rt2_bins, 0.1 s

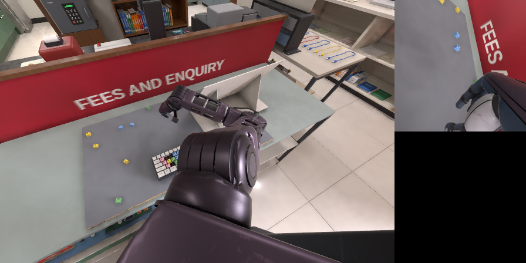R 337 -479 88, -8 -25 -96, 100 -2 -7, 14, tips 13 21 104, 13 58 106, 5 36 62, -8 34 55, -18 33 50. Base. Head -72 54. Camera 71 -73 623, 18 -55 -81, -95 -30 0

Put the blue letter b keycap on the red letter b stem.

0 137 110 128 128 126 108 212 128 128 128 128 128 128 128 128 128 128 128 128 128 128 128 128 128 128 128 128
